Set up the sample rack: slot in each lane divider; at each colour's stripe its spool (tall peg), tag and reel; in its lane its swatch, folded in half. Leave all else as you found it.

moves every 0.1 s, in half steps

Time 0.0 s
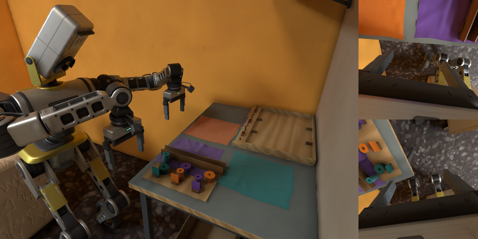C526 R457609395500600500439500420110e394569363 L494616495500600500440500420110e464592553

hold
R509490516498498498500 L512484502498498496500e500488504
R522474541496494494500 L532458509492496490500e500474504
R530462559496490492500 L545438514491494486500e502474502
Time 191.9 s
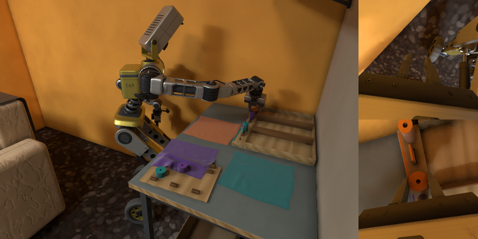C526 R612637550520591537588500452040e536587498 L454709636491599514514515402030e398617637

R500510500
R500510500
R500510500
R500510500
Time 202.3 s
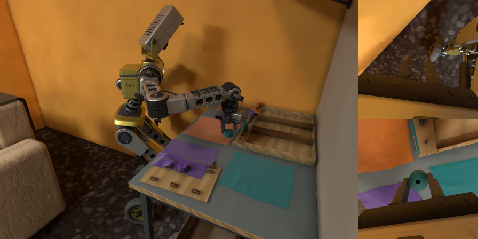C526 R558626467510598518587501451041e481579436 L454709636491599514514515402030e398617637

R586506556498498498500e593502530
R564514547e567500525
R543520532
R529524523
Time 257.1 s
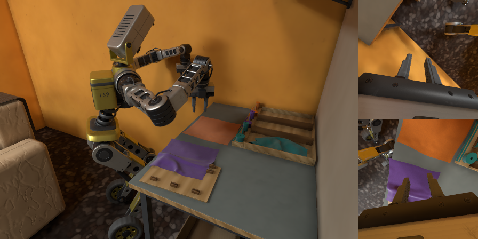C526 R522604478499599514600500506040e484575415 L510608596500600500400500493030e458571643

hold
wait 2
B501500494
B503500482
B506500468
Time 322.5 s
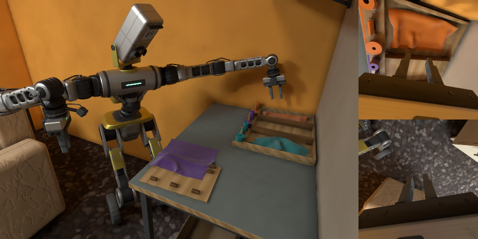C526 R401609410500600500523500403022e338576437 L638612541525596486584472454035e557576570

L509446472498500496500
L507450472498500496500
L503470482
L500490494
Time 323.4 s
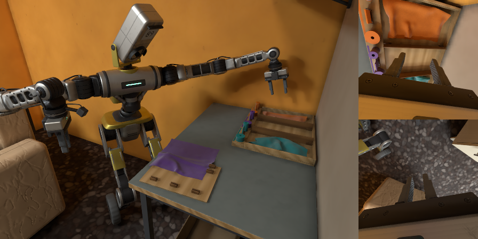C526 R401609410500600500523500403022e338576437 L635604533525596485578471445059e558574568

L443502468510536500500
L441502470510536500500
L441500470510536500500
L443498468510536500500
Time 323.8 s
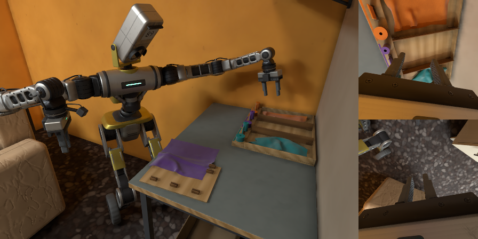C526 R401609410500600500523500403022e338576437 L623604527522597486560475424059e556577573

L443500468510536502500
L441502468510534502500
L441502468510534500500
L441500466510536500500
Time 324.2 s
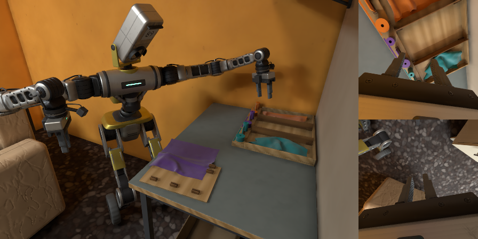C526 R401609410500600500523500403022e339576437 L610604519519598489539482410059e555577575

L441498466510536500500
L443500466510536500500
L443500466510536502500
L443498466508534502500
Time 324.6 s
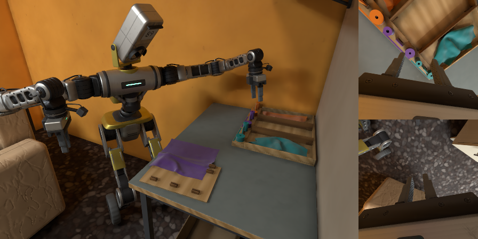C526 R401609410500600500523500403022e339576437 L598604512516598491513489401059e555577574

L441496468506534504500
L441500470504534504500
L443502470504534504500
L445502470506536504500
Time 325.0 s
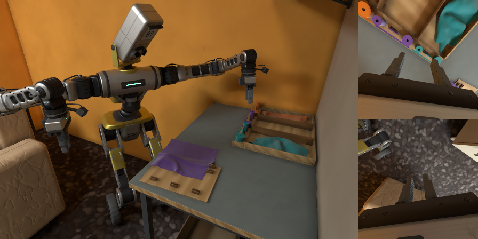C526 R401609410500600500523500403022e339576437 L585603505511599492487493401059e556576572

L445500470506536504500
L445502472506534504500
L443504474504534504500
L443504474504534504500
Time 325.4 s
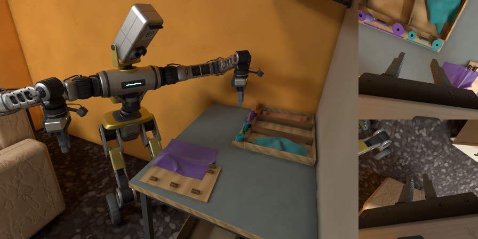C526 R401609410500600500523500403022e338576437 L573604499507600494462497408059e557575569

L443502472506534504500e503480480
L441504470506534504500e505472476
L441504468504534502500
L441506472504536504500
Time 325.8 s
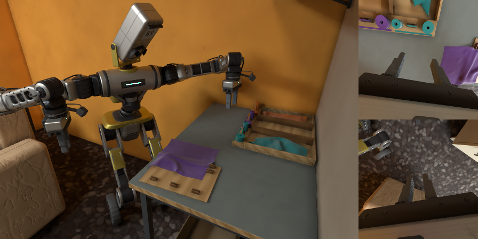C526 R401609410500600500523500403022e338576437 L561605492503600496440499420059e559571564

L443504474506536504500
L445500474506534504500
L445502474504534504500
L447506474502536502500
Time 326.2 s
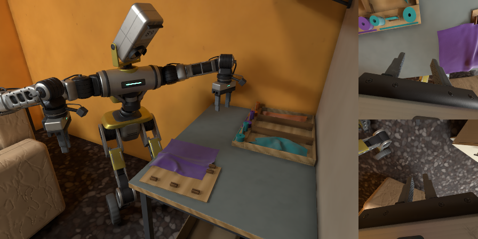C526 R401609410500600500523500403022e338576437 L549605487500600500421500439059e560568556

L447508472502536500500e501482464
L443510470500536500500e500480460
L443510466500536500500e500482456
L445510468500536500500e498484454
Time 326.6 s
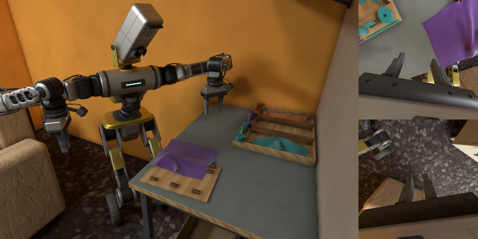C526 R401609410500600500523500403022e338576437 L537607480500600500407500462059e560564547

L447508470500536502500
L447504470500536502500
L445506468500536500500
L445508468498536500500
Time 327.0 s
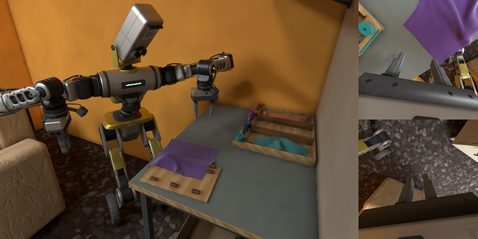C526 R401609410500600500523500403022e339576437 L525609473500600501401500489059e559561536

L445508472498536500500
L447506474500536500500
L447506472500536502500
L447506472500536502500e482488449
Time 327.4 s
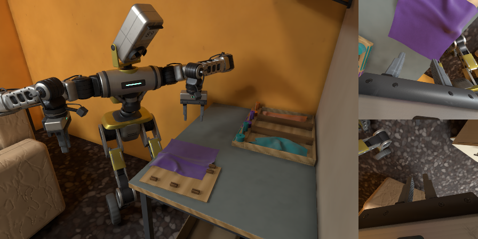C526 R401609410500600500523500403022e339576437 L514610467500600500401500516059e556560525

L449506476500534500500
L467504485500522500500
hold
hold
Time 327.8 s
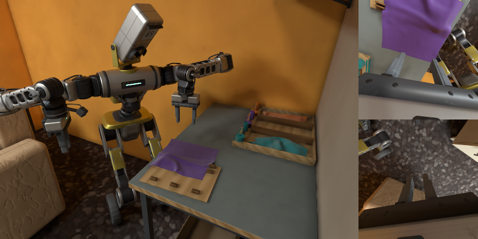C526 R401609410500600500523500403022e338576437 L507611463500600501405500532059e554558518

hold
B500500501
B500500510
B500500527
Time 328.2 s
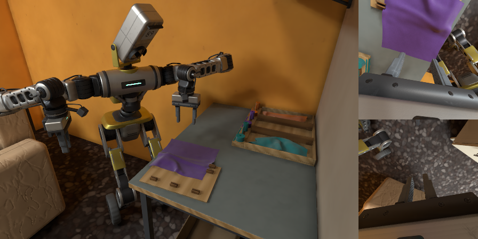C526 R402609410500600500523500403022e339576436 L507611464500600501405500531059e554558519

R502500500 B500500544
R504500500 B500500557
L502500502 B500500562
B500500561
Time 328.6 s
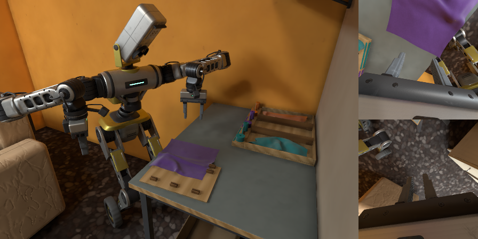C526 R422609406500600500538500408022e355576423 L517611477500600500401500516059e554558538

B500500553
B500500539
B500500521
R498500500 L498498498
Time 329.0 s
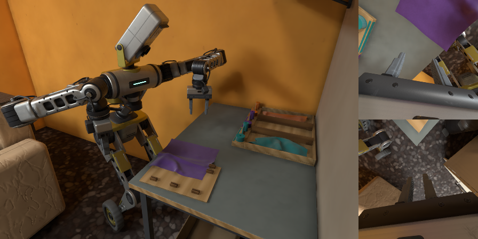C526 R437609406500600500549501413022e369576414 L523611488500600500400500503059e552558553

R496500500
L500500498
hold
hold
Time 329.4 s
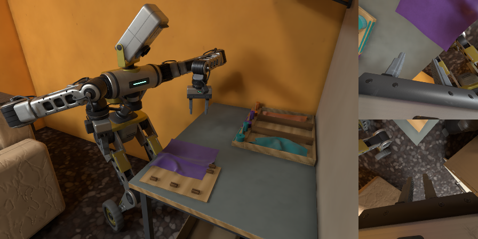C526 R436609406500600500549500413022e368576415 L522611487500600500400500504059e552558553

hold
R534506509500488500538 L498504496500506500500
R569512517500476500500 L494506492500512500500
R585516517500472500500 L494508488500516500500
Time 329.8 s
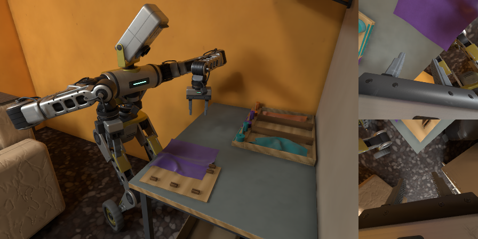C526 R446611408500600500559501419060e375576412 L522612486500600501400500509059e552559552

R581514515500472500500 L492508488500516500500
R583514517500474500500 L492508488500516500500
R585514519500472500500 L494510490500514500500
R585514521500472498500 L494510490498514500500
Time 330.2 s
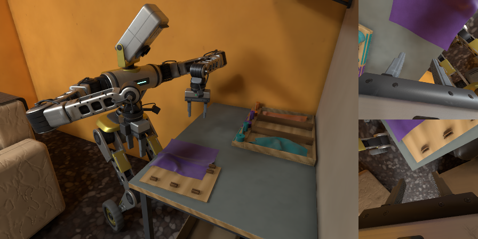C526 R464614412499600501574501433060e392577408 L520614484500600501402500521059e552560548

R583512525500472498500e578498495 L492508490498516500500
R585512525498472498500e580494501 L492506488500516500500
R583512523498474500500 L494510488500514500500
R575524523500478500500 L495524486500512500500
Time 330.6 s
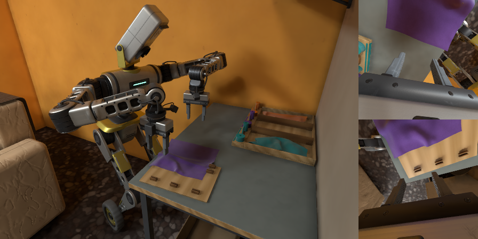C526 R482617418499600500586501449060e410577408 L519616481500600500405500532059e552561546

R567536525500480498500 L495534482500510500500
R561546526500480498500 L495544482500510500500e499512478
R555542526500482498500 L497542486500510500500
R533526517 L496526494
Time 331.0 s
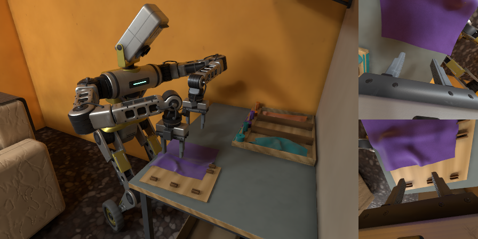C526 R494625423500600500592500461060e423580410 L518625478500600501408500538059e552564541

R512510506
R500500500500500500500
R500498500
hold
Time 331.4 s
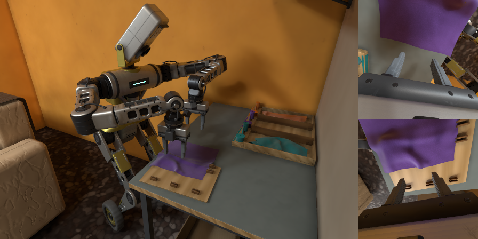C526 R495626424500600500592500461060e424581411 L518625478500600501408500538059e552564541

R500504502 L500504498
R504524508 L498532494500502500500
R507548516500502500500 L496564488
R509564520 L495576486500504500500
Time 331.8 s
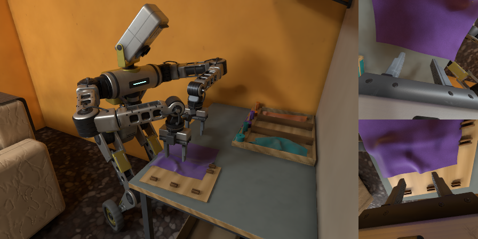C526 R496633426500600500592500461060e425583411 L517634476500600501408500539059e552568539

R507564520500502500500 L492570488498504500500
R506548512 L494552494
R504532506 L498534500
R500524500 L500524502
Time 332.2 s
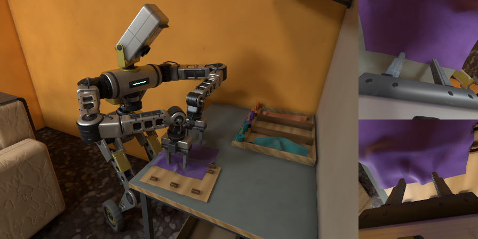C526 R497642428500600500592500460060e426589412 L516644475500600500409500541059e552574536

R500524500 L500524502
R500516498 L500516500
Le498496496
hold
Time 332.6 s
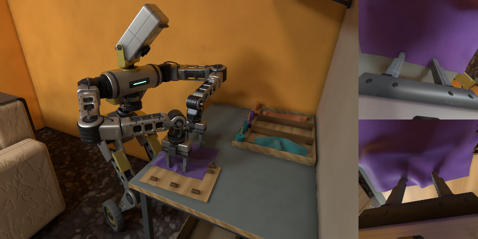C526 R497645428500600500592500460060e426590412 L516647475500600500409500541059e552575536

hold
hold
R500502500 L500500500
R500504500 L500502500
R500506500 L500504500
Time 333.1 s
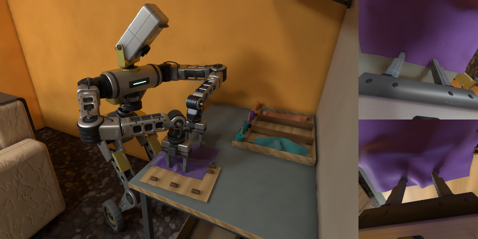C526 R497645428500600500592500460060e426590412 L516647475500600500409500541059e551575536

L500506500
R500504500 L500506500
R500506500
R500506500 L498506500
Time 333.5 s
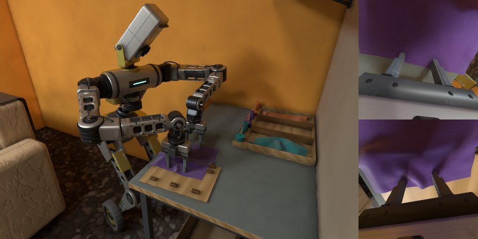C526 R497646428500600500592500460060e426591412 L516648475500600500409500541059e551576536

R500506500
hold
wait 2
R500506500500500500490 L500504500500500500490
R500504500500500500490 L500504500500500500490
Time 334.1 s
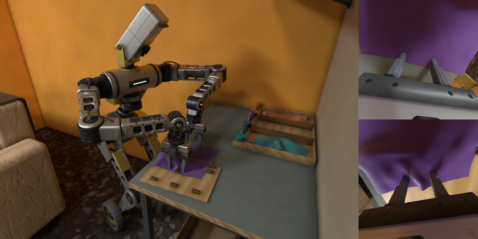C526 R497646428500600500592500460050e426591412 L516648475500600500409500541050e551576535

R500504500500500500490 L500504500500500500490
R500504500500500500490 L500504500500500500490
R500506500500500500490 L500504500500500500490
R500504500500500500490 L500504500500500500490
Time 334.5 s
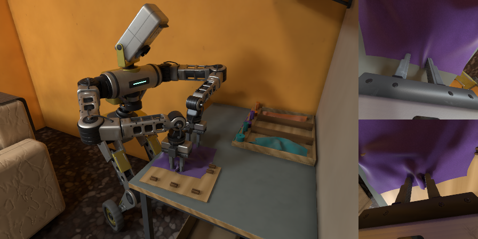C526 R497646428500600500592500460031e426591413 L516648475500600500409500541030e551576535

R500504500500500500490 L500504500500500500490
R500506500500500500490 L500504500500500500490
R500506500500500500490 L500506500500500500490
R500504500500500500490 L500506500500500500490
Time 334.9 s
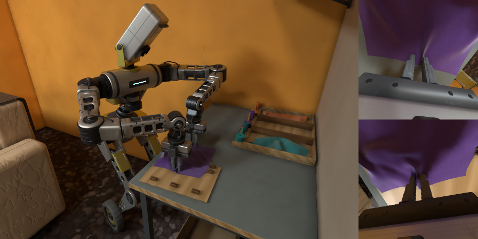C526 R497646428500600500592500460012e426591413 L516648475500600500409500541011e551576535

R500506500500500500494 L500504500500500500492
R500506500500500500494 L502504500500500500494
R498506500
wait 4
L502506500
hold
R498504500 L502504500
hold
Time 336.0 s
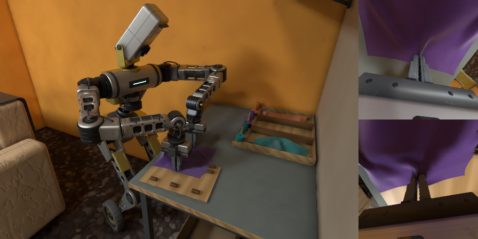C526 R497646428500600500592499460007e426591412 L516648475500600500409500541003e551576536

R498506500
hold
hold
hold
L502506500
hold
L502504500
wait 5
L502506500
hold
hold
L502504500
hold
hold
hold
R500504500
hold
R500506500 L502506500
hold
L502504500
hold
hold
hold
hold
R498504500 L502506500
hold
hold
R498484500 L500482502
R496464502502500502500 L498458504502500500500
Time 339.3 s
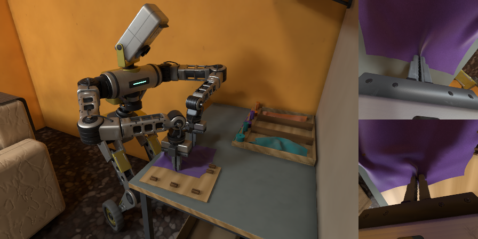C526 R497645428500600500592500460005e426590412 L516647475500600500409500541003e551575536

R490454506504500504500 L492450508502500502500
R484456507504500506500 L486454509504500506500
R482458507504500508500 L484458511506500508500
R482458507504500510500 L481460513506500508500
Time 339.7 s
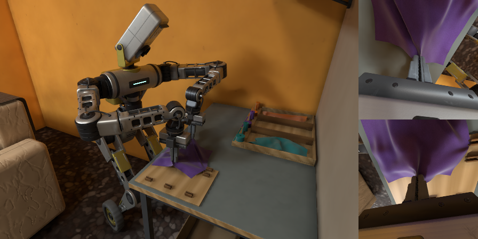C526 R494635430496600502592504460003e426586412 L514636477496600502409496541003e552571537

R482464511504500510500 L479464515506500508500
R479470513504500508500 L479468517506500508500
R477472513506500506500 L477470515504500506500
R478470511506502506500e492474496 L477468515504500506500
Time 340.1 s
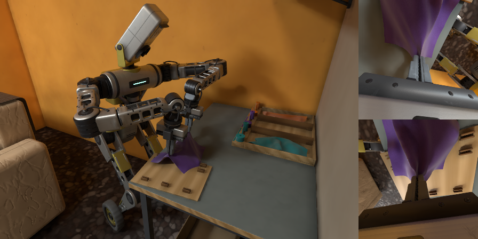C526 R489628432490599505591511460003e425584411 L509629480491599505409490540003e552569538

R475470513504500508500e490460496 L479468517504500508500e498482506
R475468515504500508500e490458498 L481468517504500508500
R473468515504500508500e488462498 L479468515504500506500
R473468515504500506500e486468497 L475466513504500506500
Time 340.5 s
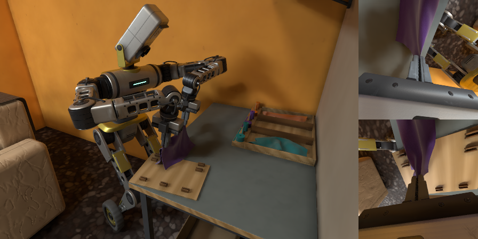C526 R484621435485599508590517460003e423575411 L505622483486599508410484540003e551565540

R475466515504500506500e488468500 L475466515504500506500
R479468513504500506500e490466502 L477470515504500506500
R488478508e494476502 L488482512
L496492504
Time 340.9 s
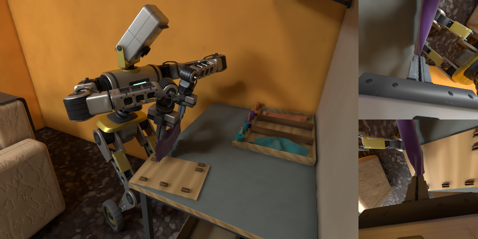C526 R480615438482598510590521461003e421569411 L500616486482598510410480540003e551563540

hold
R500502500
hold
hold
